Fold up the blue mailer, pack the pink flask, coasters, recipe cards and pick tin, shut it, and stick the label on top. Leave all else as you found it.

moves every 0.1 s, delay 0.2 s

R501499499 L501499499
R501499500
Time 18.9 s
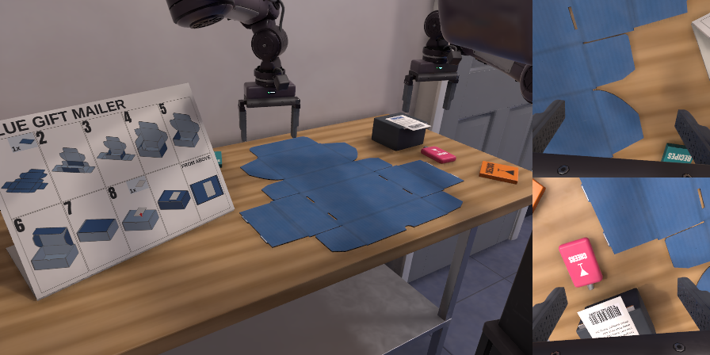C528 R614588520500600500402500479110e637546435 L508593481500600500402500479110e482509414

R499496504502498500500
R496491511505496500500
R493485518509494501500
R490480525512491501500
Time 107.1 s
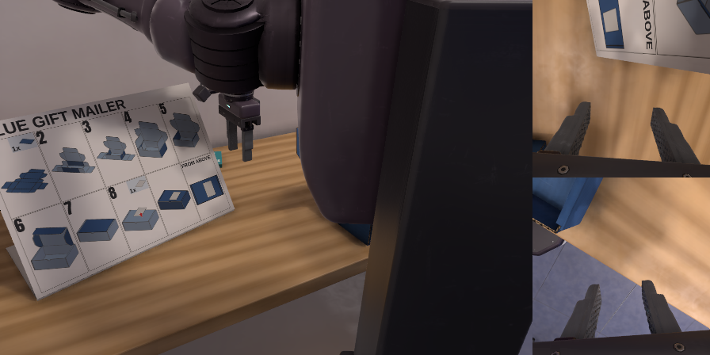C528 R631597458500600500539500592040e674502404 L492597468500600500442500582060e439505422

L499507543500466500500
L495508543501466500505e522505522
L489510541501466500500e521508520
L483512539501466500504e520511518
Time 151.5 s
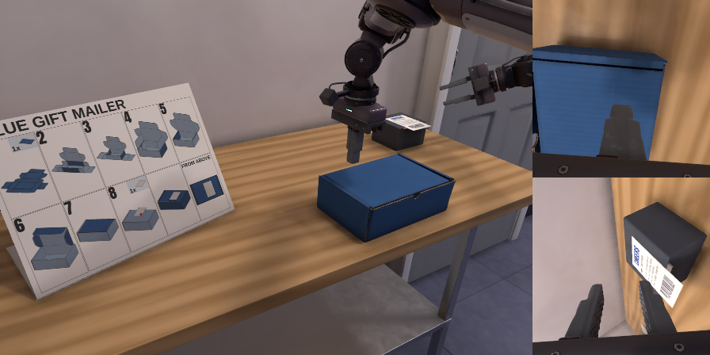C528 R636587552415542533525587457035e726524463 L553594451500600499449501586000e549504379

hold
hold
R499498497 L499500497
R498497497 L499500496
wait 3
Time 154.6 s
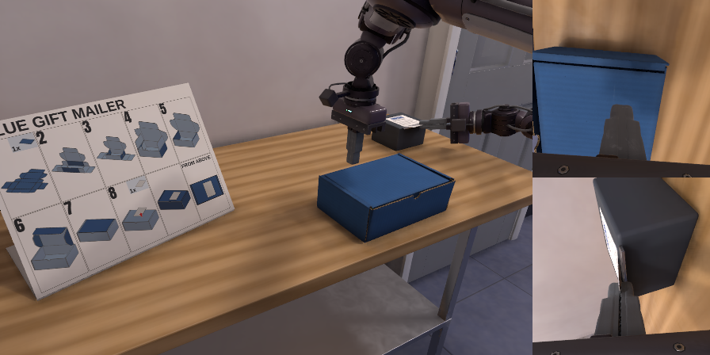C528 R620605541412520543512597478000e715540465 L553595451500600499449501586000e549504379

R499484500
R499480501
R499479501
R499478501
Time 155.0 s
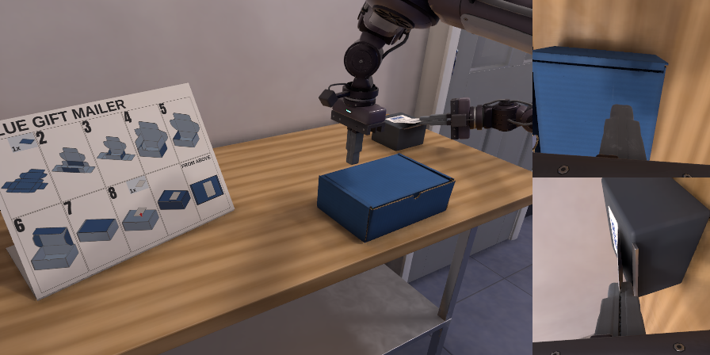C528 R619600542412521542513597478000e717536465 L553595451500600499449501586000e549504379

R499476500
R500474499
R500476499
R500481499
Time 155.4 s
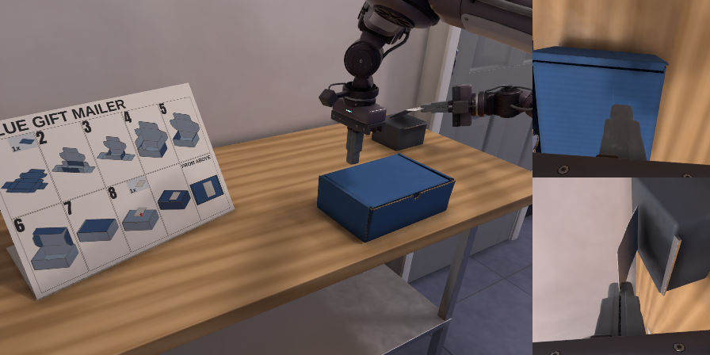C528 R619590542412522542513597477000e721531465 L553595451500600499449501586000e549504379

R500489498e499494501
hold
hold
hold
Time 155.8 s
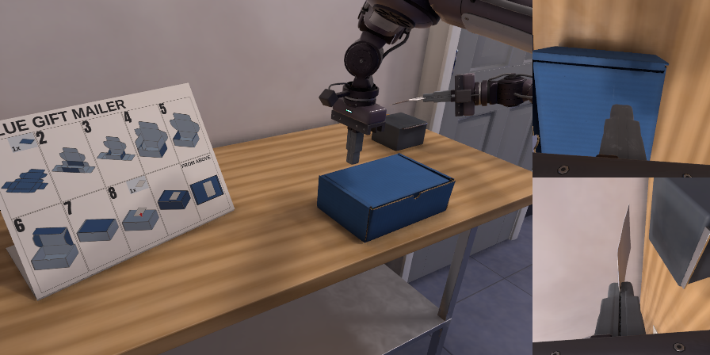C528 R619585542412522542513597477000e723528464 L553595451500600499449501586000e549504379

hold
hold
R494498484
R487497466
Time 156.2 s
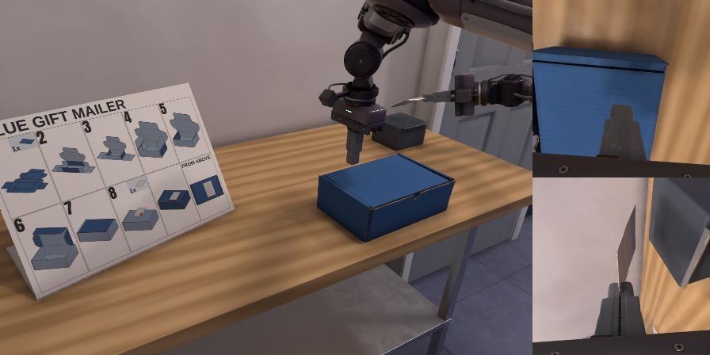C528 R619586542412522542513597477000e723528464 L553595451500600499449501586000e549504379

R478496447
R473496434
R471498430e501498500
R473500434
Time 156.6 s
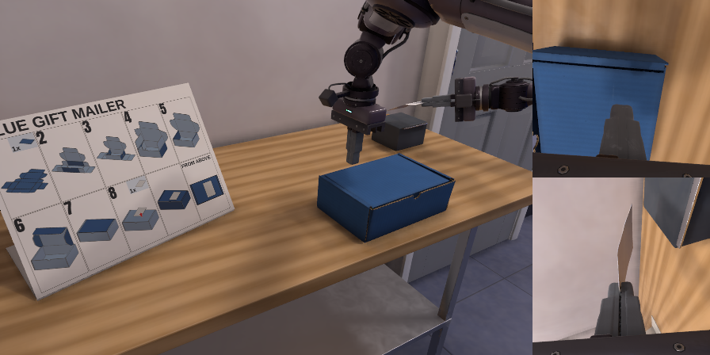C528 R611585521412522542513597477000e728527462 L553595451500600499449501586000e549504379

R475499439500499500500
R478499441
R477497440
R474498437e475510510
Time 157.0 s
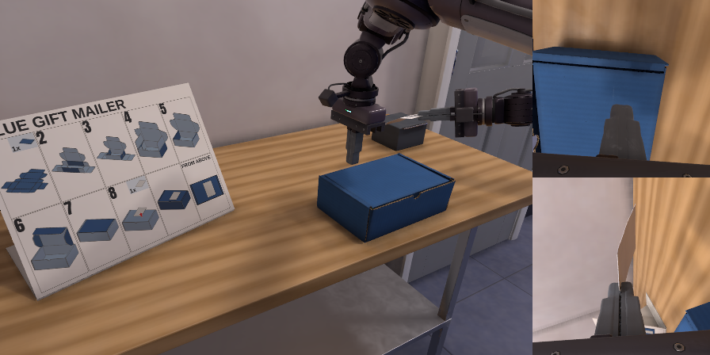C528 R600584494412522542513596477000e726529463 L553595451500600499449501586000e549504379

R473498436e465513512
R473499437e460520510
R475500441e459523507
R479500448e459522504
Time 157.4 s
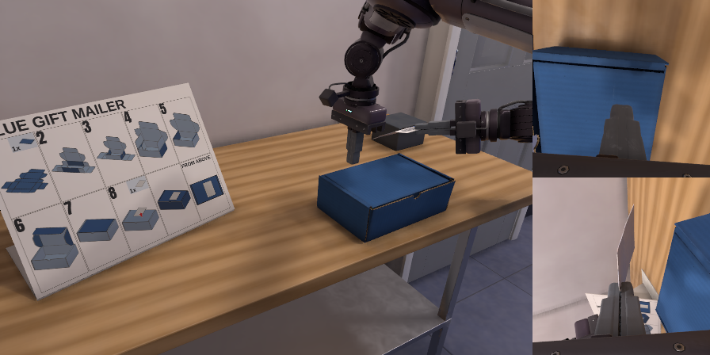C528 R589584467412522542513596477000e713535467 L553595451500600499449501586000e549504379

R485508464
R492519480
R498523491
R501522495500499501500
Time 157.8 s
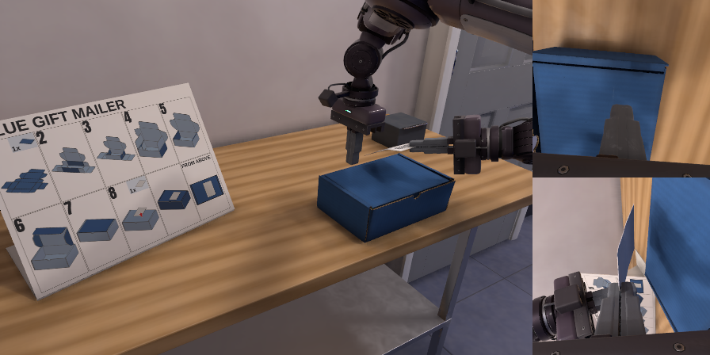C528 R582588451412522542513596477000e698545467 L552595451500600499449501586000e549504379

R502520495
R502518495
R502513495
R502509495e495503499
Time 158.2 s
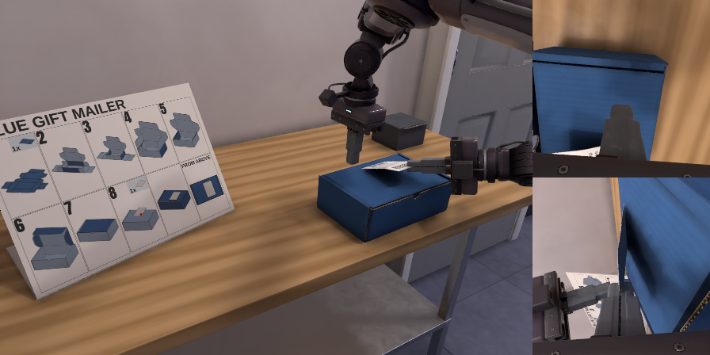C528 R582597449411521541513597477000e696551465 L553595451500600499449501586000e549504379

R502505497
hold
hold
hold
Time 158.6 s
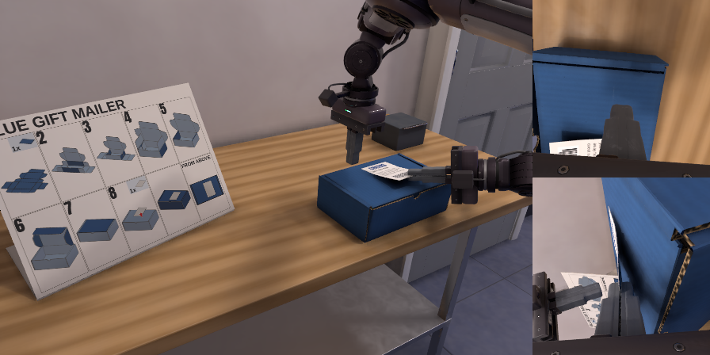C528 R583600448411521541513597477000e695552464 L552595451500600499449501586000e549504379

hold
hold
R501500500
hold
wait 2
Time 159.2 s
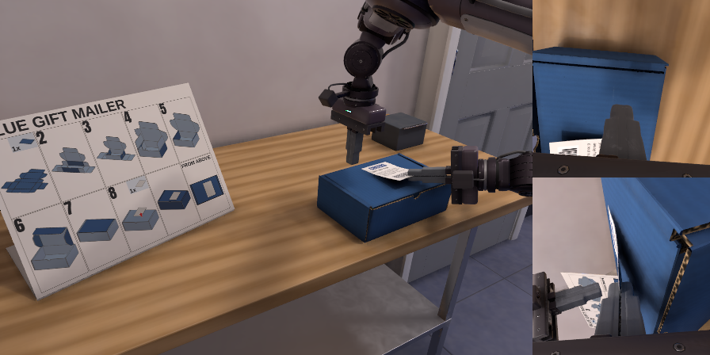C528 R583600448411521541513597477000e695552464 L553595451500600499449501586000e549504379

R500499499 L512501507501500500500
L524503517502499501500
L534506527
L539508532502500501500
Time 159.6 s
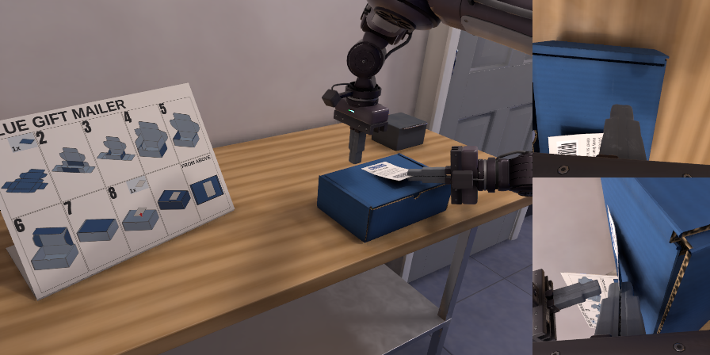C528 R583600448411521541513597477000e695552464 L557596454499600500449499586000e552505382

L534511526
L523513516
L511517507
R499499497501500500514 L502518501501500500500
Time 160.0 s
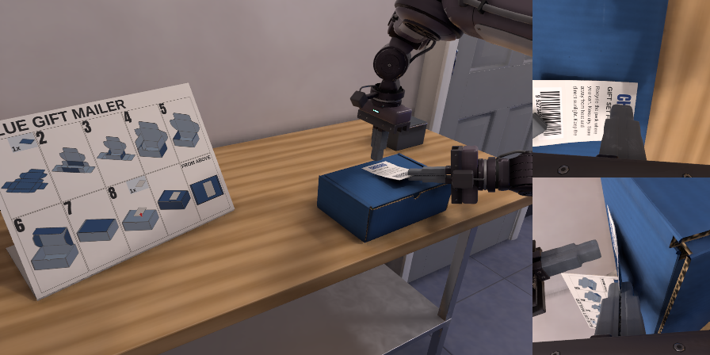C528 R583600449411521541513597477000e695552464 L571601466498600501449498586000e564510393

R499499498501500500509 L499511499
hold
L499503498
R501500497
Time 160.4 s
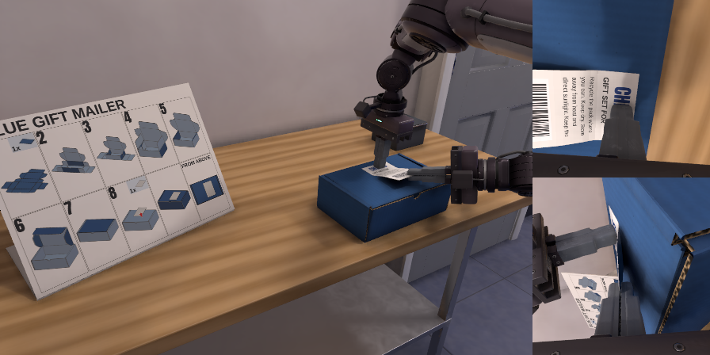C528 R583600449411521541513597478013e695552464 L572605467498600502449497586000e566513394

R505499491
R509497484
R510497482e505509495
R512496484500500500514e511511494 L500502497500500500519
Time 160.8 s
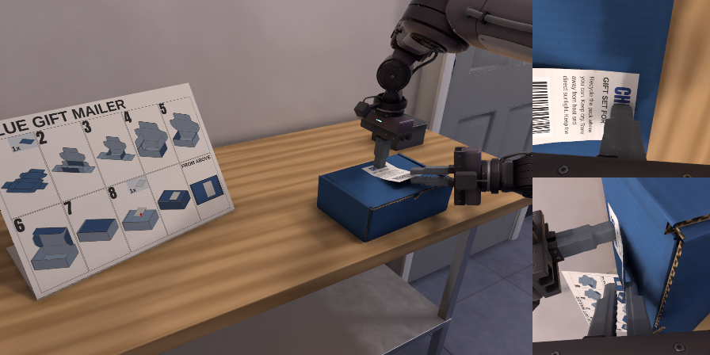C528 R585600445411521541513597478008e695553464 L572605467498600502449497586000e566513394

R522492496 L503495493
R533486508500500500529 L507488486500500500533
R538483512e548478499 L512489478e484487488
R539484510500500500531e554480492 L514498474
